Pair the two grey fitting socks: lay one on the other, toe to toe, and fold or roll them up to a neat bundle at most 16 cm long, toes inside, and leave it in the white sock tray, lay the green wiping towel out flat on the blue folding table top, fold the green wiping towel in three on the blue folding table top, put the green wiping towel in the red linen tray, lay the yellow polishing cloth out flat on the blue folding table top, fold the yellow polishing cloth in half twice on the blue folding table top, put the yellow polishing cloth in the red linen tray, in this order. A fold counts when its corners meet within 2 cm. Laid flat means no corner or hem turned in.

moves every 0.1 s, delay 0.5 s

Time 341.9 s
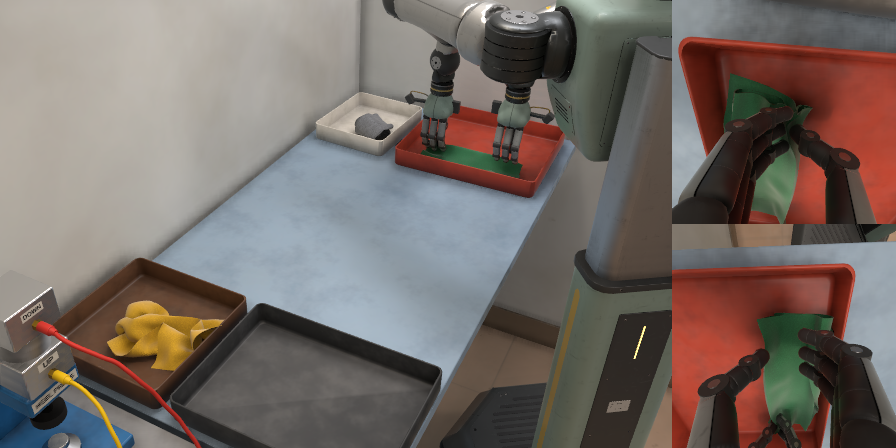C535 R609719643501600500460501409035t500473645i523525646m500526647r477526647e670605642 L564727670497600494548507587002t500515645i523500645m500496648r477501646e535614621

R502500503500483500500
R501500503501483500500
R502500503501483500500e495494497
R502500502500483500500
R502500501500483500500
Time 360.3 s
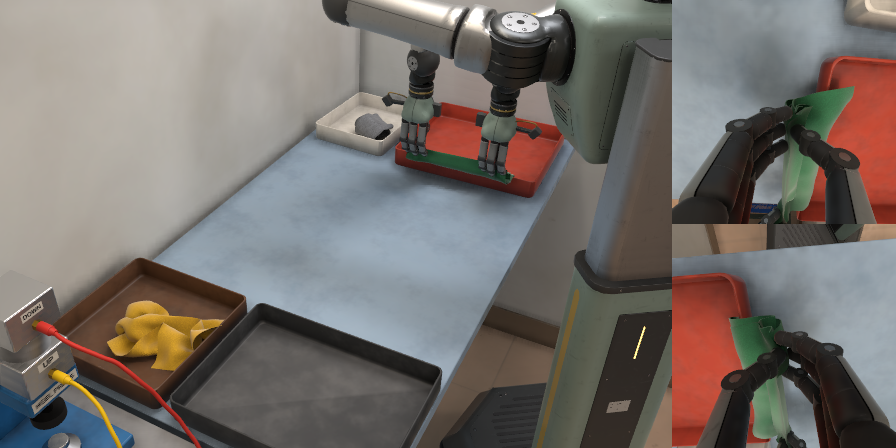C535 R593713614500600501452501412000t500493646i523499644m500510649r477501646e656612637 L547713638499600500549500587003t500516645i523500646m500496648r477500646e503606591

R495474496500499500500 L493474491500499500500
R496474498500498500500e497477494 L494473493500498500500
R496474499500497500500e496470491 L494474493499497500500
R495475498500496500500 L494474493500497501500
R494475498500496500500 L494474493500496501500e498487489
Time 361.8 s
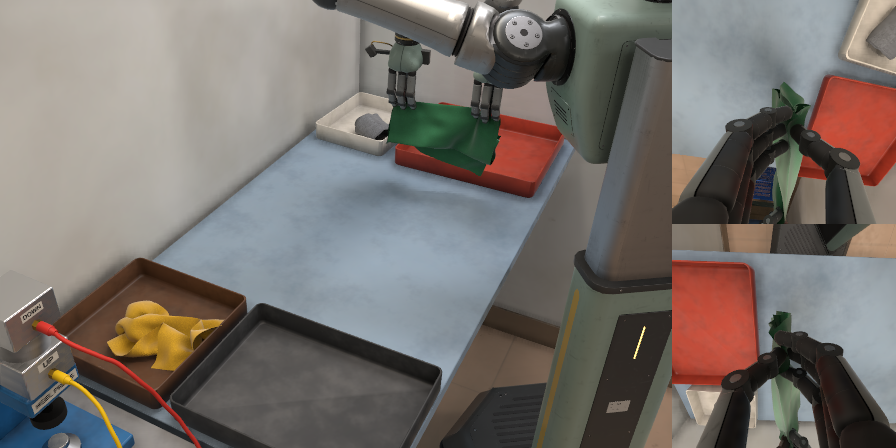C535 R583674611501600501463501407000t500494646i523499644m500510649r477499646e651578626 L536674628499600501537500593003t500516645i523500646m500496648r477500646e496590569

L500495500500499500500
hold
hold
hold
hold
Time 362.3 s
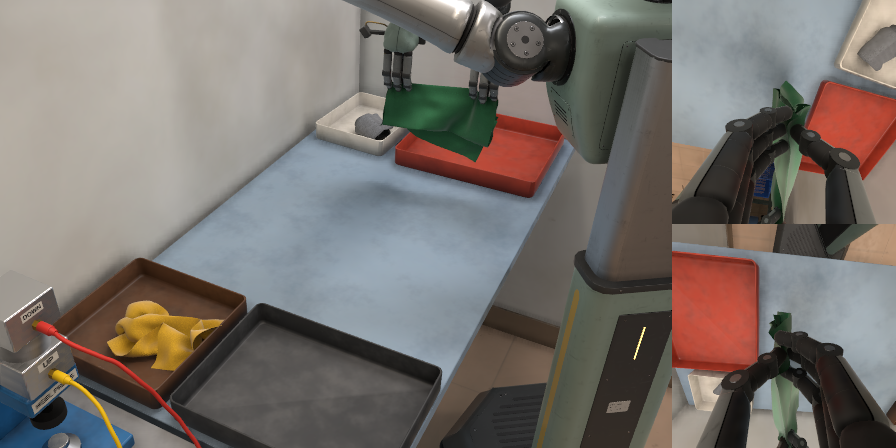C535 R581664612501600501467501406000t500494646i523499644m500510649r477499646e652572622 L533664627499600501532500595003t500516645i523500646m500496648r477500646e498583565

hold
hold
hold
hold
R502499499
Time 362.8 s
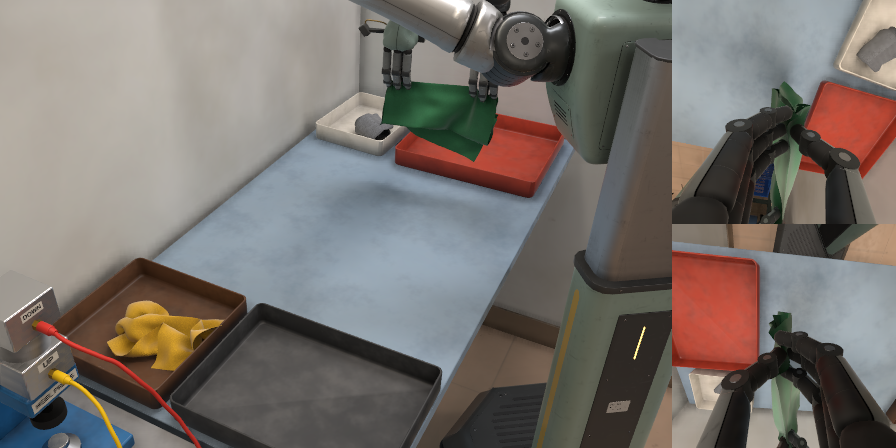C535 R581664612501600501467501406000t500494646i523499644m500510649r477499646e652572622 L533664627499600501532500595003t500516645i523500646m500496648r477500646e498583565

hold
hold
hold
hold
hold
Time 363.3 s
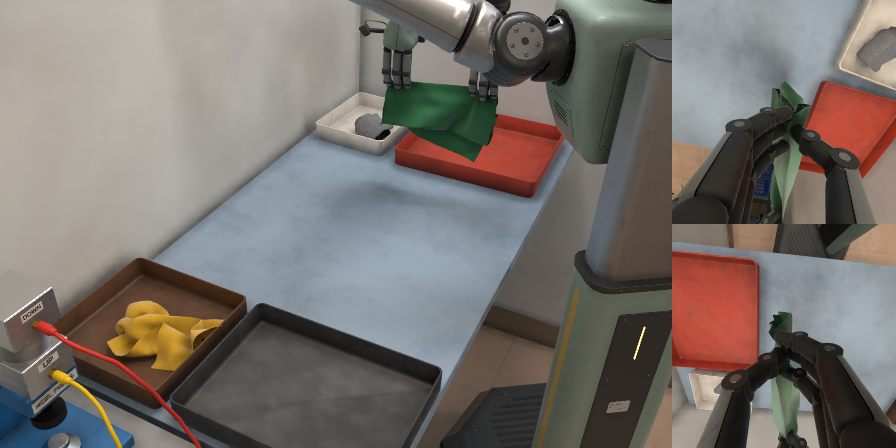C535 R581664612501600501467501406000t500494646i523499644m500510649r477499646e652572622 L533664627499600501532500595003t500516645i523500646m500496648r477500646e498583565

hold
hold
hold
hold
hold
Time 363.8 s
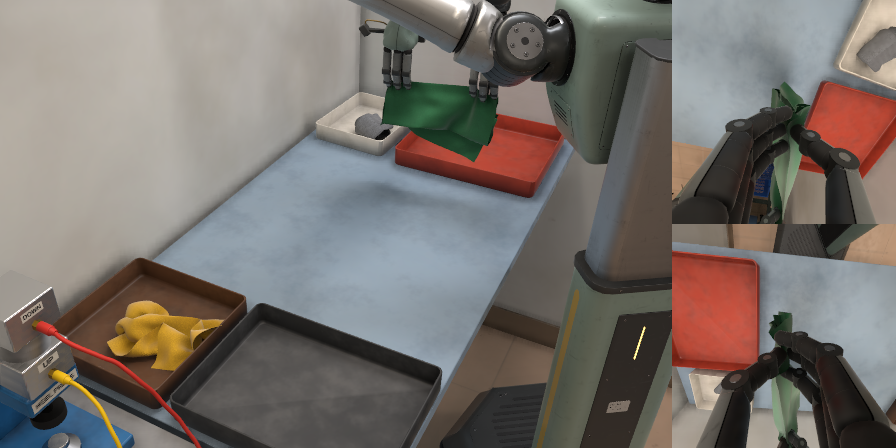C535 R581664612501600501467501406000t500494646i523499644m500510649r477499646e652572622 L533664627499600501532500595003t500516645i523500646m500496648r477500646e498583565

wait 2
B500500502
B500501509
B499502519
B499503528
B498503538
B498504547
B498505554
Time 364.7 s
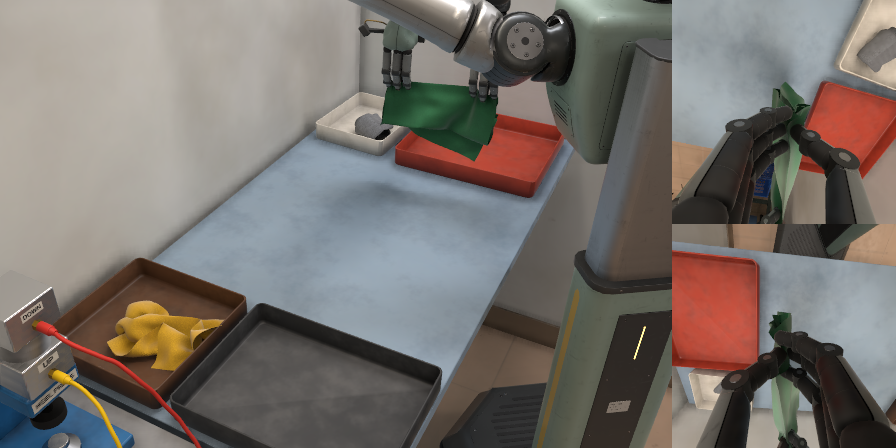C535 R580664611501600501468501405000t500494646i523499644m500510649r477499646e651572622 L532664626499600501531500595003t500516645i523500646m500496648r477500646e497583563

B498505561
B497506568
B496506573
L502499498500500500500 B496507576
B497507578
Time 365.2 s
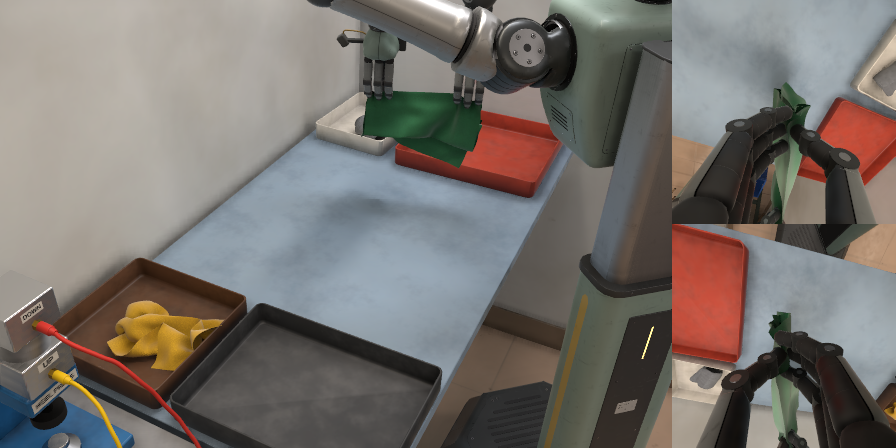C535 R567664600501600501483501401000t500494646i523499644m500510649r477499646e635572622 L517664608499600500516500599003t500516645i523500646m500496648r477500646e492583540

B497507581
L501499501 B496507581
B496507579
B497506576
B497506573
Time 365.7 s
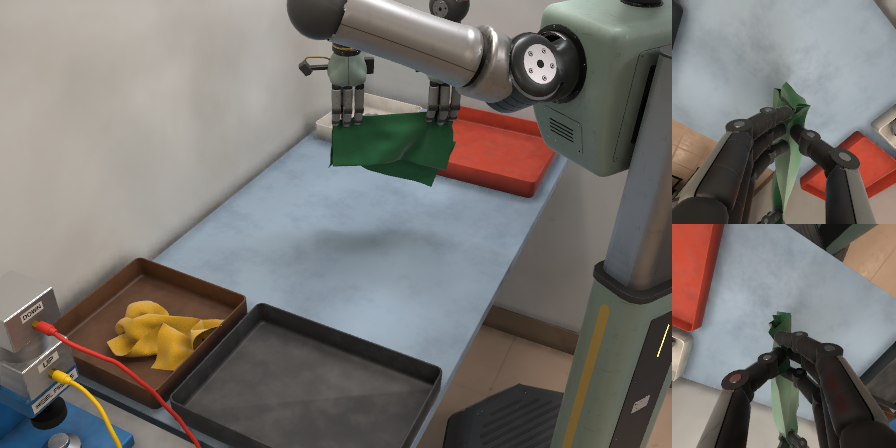C535 R548664576501600501511501401000t500494646i523499644m500510649r477499646e608572616 L498664570499600500488500599002t500516645i523500646m500496648r477500646e493583498

B497506569
B497506563
B498505555
B498504547
R502500502499500500500 B498503539
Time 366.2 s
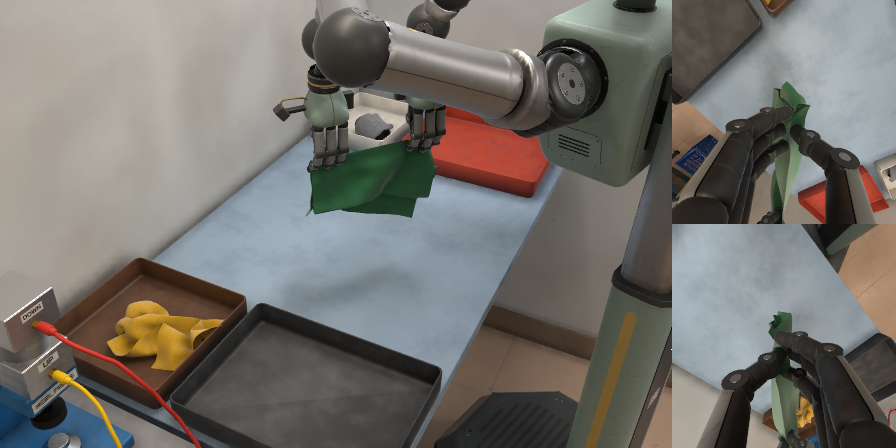C535 R537664546500600501539501408000t500494646i523499644m500510649r477499646e582572602 L491664525499600500460500592002t500516645i523500646m500496648r477500646e507583456

B499502530
B499502521
B500501510
hold
hold
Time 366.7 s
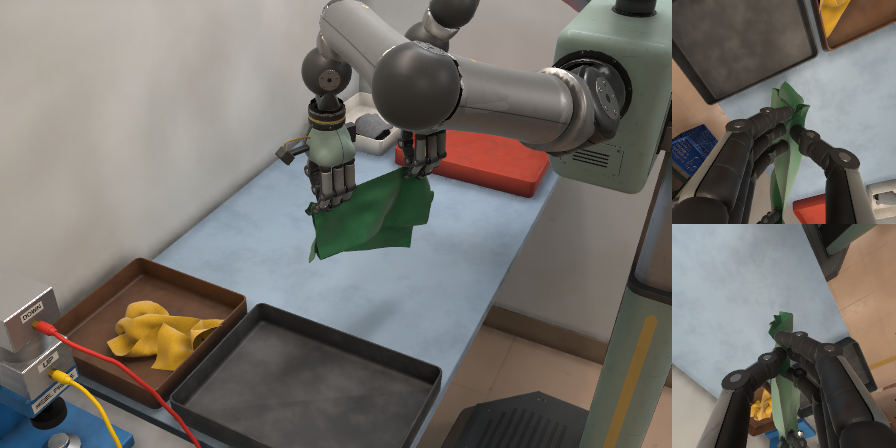C535 R534664523500600501558501418000t500494646i523499644m500510649r477499646e568572588 L493664493499600500441500581002t500516645i523500646m500496648r477500646e522583430

hold
hold
hold
hold
hold
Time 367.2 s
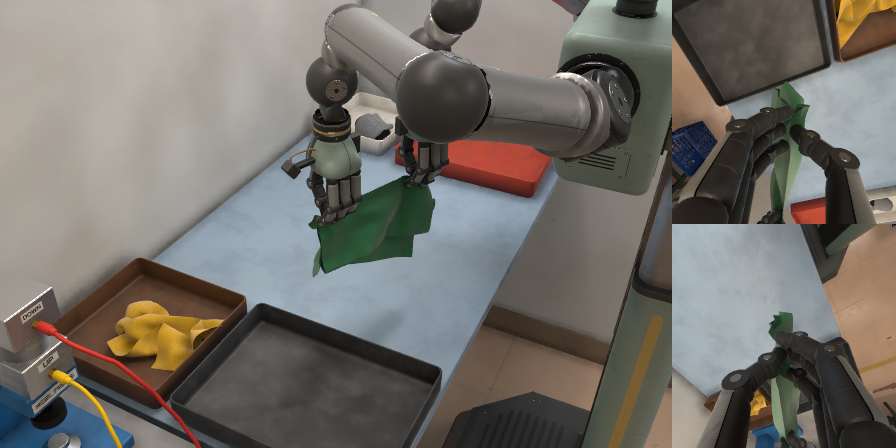C535 R534664520500600501560501420000t500494646i523499644m500510649r477499646e565572585 L494664489499600500439500579002t500516645i523500646m500496648r477500646e526583425

R503500508500499500500 L505500506500499500500
R505501517500497500500 L509501513500497500500
R508502525500495500500 L514502519500496500500
R510503531500495500500 L517503523500495500500
R511504533500494500500 L518505524500494500500
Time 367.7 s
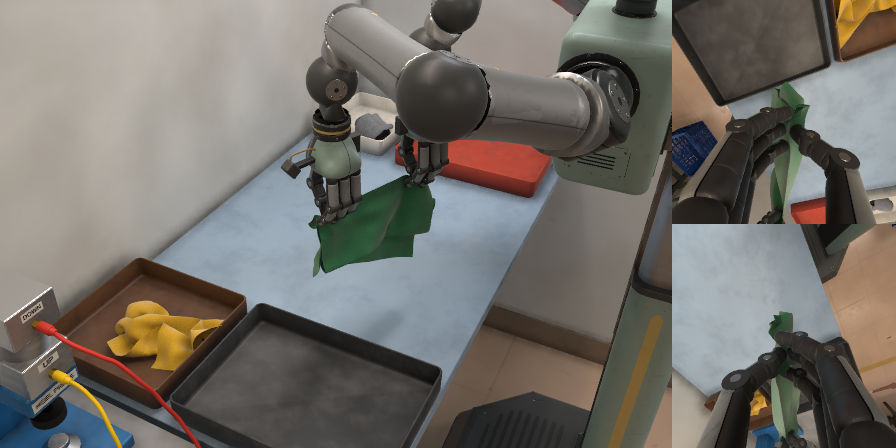C535 R534664520500600501560501420000t500494646i523499644m500510649r477499646e565572585 L494664489499600500439500579002t500516645i523500646m500496648r477500646e526583425

R511506533500494500500 L518506524500494500500
R511507532500494500500 L518505524500494500500e491491520
R511507532500493500500 L518506524500494500500
R510507532500493500500 L517506524500494500500
R509508532501494500500e510500525 L516507525501494500500
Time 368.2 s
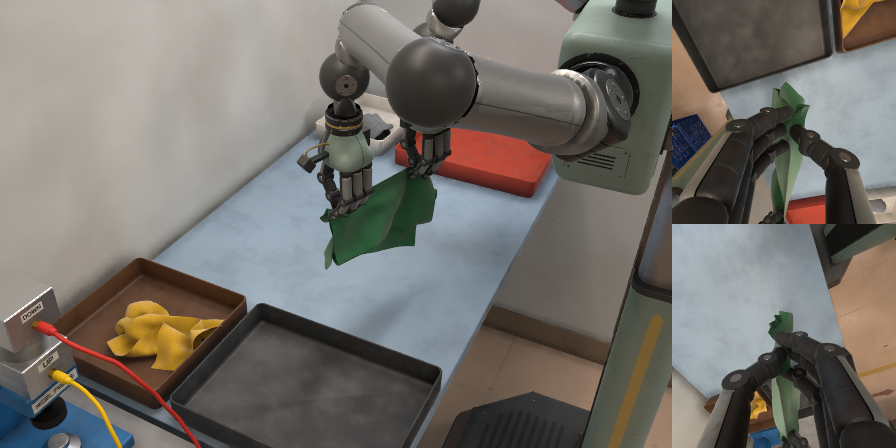C535 R537666534500600501567501425000t500494646i523499644m500511649r477499646e567572599 L501666499499600499433500574002t500516645i523500646m500496648r477500646e522580431

R510508532501495500500 L516508526501494500500
R510507530500495500500 L516508526500494500500e490495528
R510507531500495500500 L516508526500495500500
R511507533500495500500 L516508527500495500500
R510508533500495500500 L517509527501495500500
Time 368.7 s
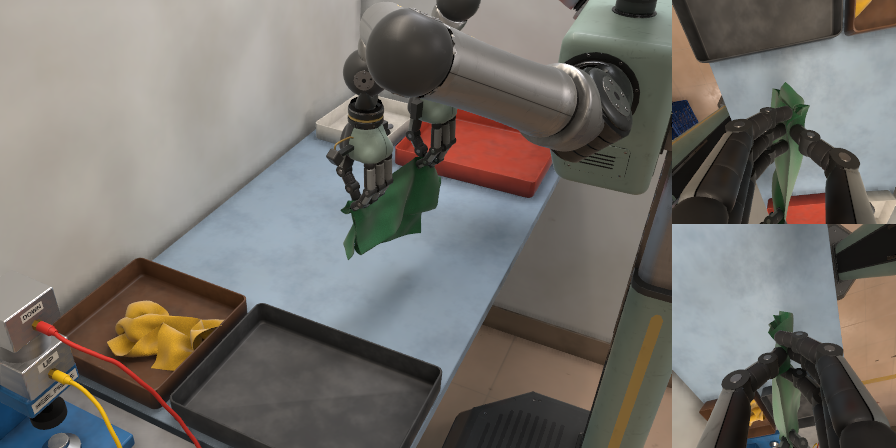C535 R542670551500600501575501434000t500494646i523499644m500511649r477499646e571573614 L510670512499600499425500566002t500516645i523500646m500496648r477500646e517576443

R510509533500495500500 L517510527500495500500e492499532
R509510532501495500500e515504523 L517510526500495500500
R509512531501495500500 L517511526500495500500
R508513529500495500500 L516513524501494500500
R507516527500495500500 L514516523501494500500
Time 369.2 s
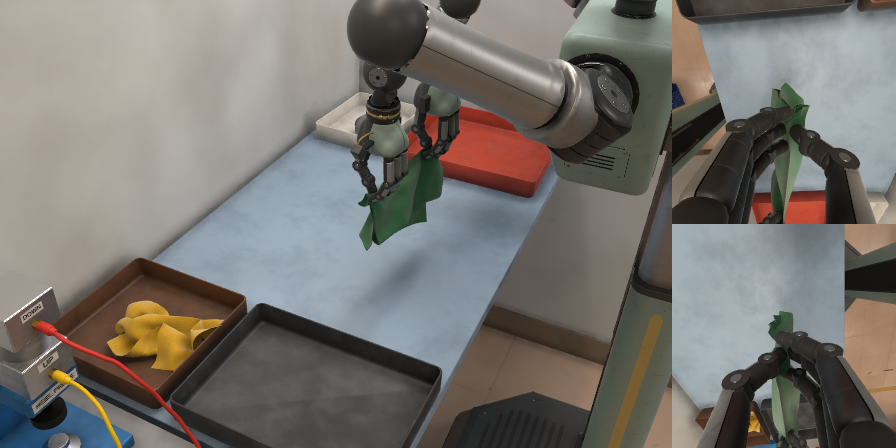C535 R547675568499600500581501442000t500495646i523499644m500511649r477499646e579575629 L519675526499600499419500558002t500516645i523500646m500496648r477500646e512575460

R504521524500496500500 L509521519500496500500
R501525520e503514512 L504525515500498500500
R499523513 L499523510
R499517506 L498517506
R500509502 L498509501
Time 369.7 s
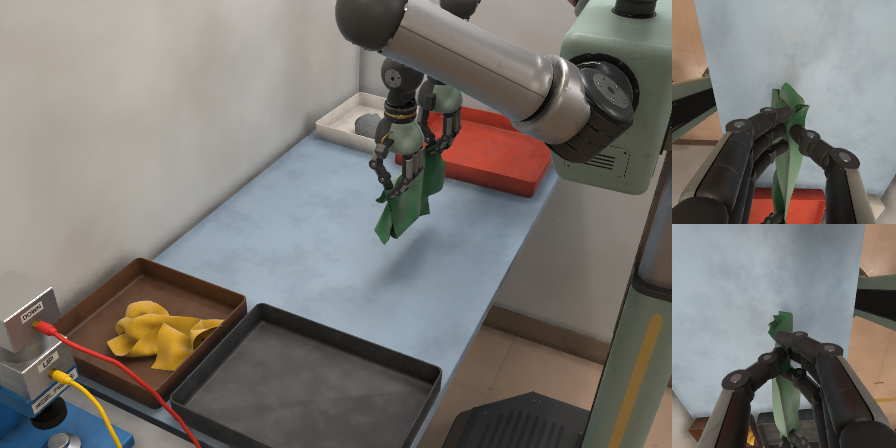C535 R551682585500600501587501450000t500495646i523499644m500511649r477499646e587579641 L527682540500600499413500550002t500516645i523500646m500496648r477500646e509577478

R501502500
hold
L501499499
hold
hold
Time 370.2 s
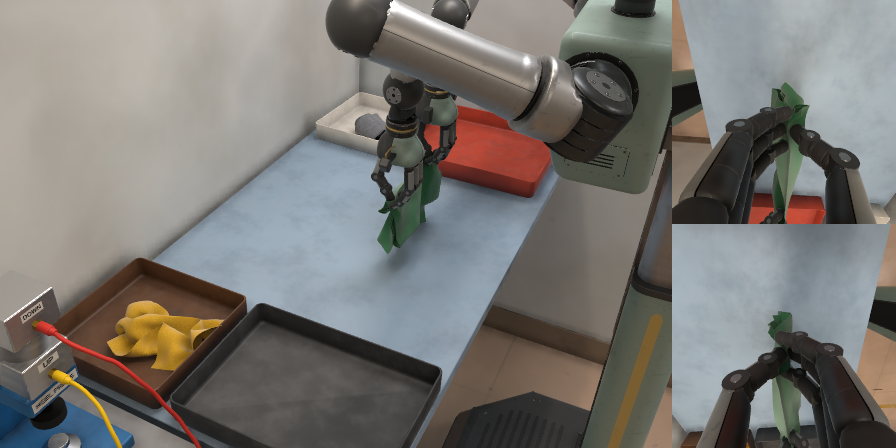C535 R551693591500600500587500452000t500495646i523499644m500511649r477499646e587585645 L528693546500600499412500548002t500516645i523500646m500496648r477500646e506583487

hold
R500501500 L499501500
R498503501 L497504502
R496506502 L494508504
R494508503 L492509505e499505506
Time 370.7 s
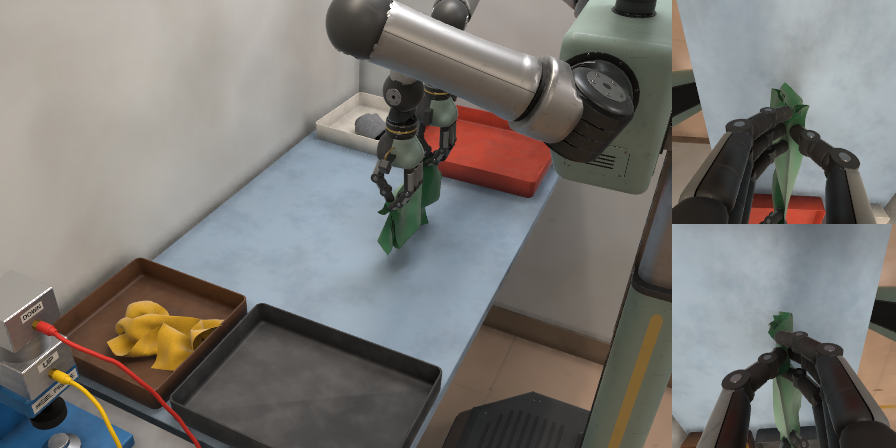C535 R551693591500600501587500451000t500495646i523499644m500511649r477499646e587585645 L528693546500600499413500548002t500516645i523500646m500496648r477500646e506583487

R493508504 L492510505
R492507504 L493510504
R493507503 L493510504
R494507503 L493509504
R494507503 L493509504
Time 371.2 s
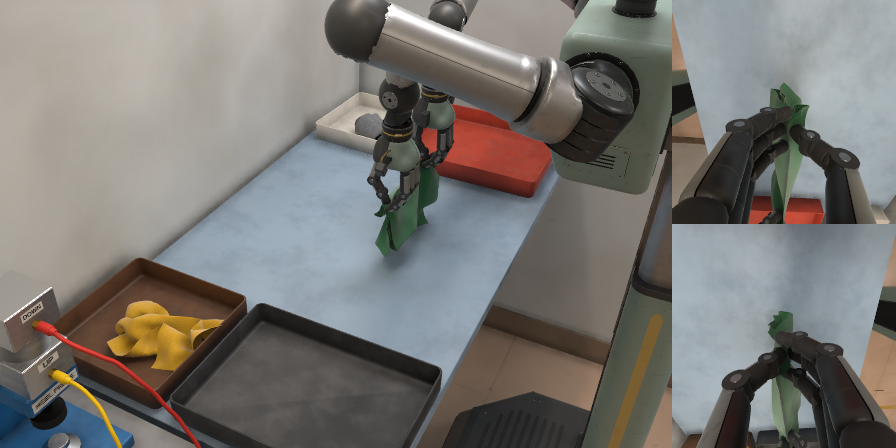C535 R549696592500600501587500451000t500495646i523499644m500511649r477499646e585587644 L525696547500600499412500548002t500516645i523500646m500496648r477500646e506585489

R493507503 L493510504
R493507503 L493510504
R493507503 L493510504
R493506503 L493510504
R493506503 L493509504
